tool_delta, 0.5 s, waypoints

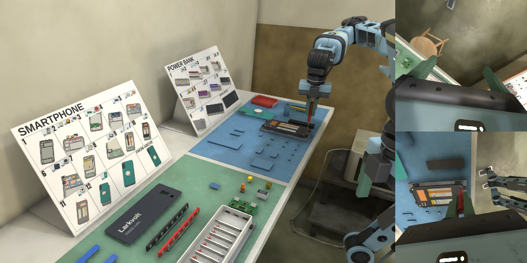R 437 501 1120, 0 100 0, 93 0 -36, 11. L 317 377 416, 0 100 0, 8 0 -100, 110. Base. Camera 1418, 0 46 89, 100 0 0

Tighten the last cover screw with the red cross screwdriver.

R500500498500499500492 L500500500 B500500500
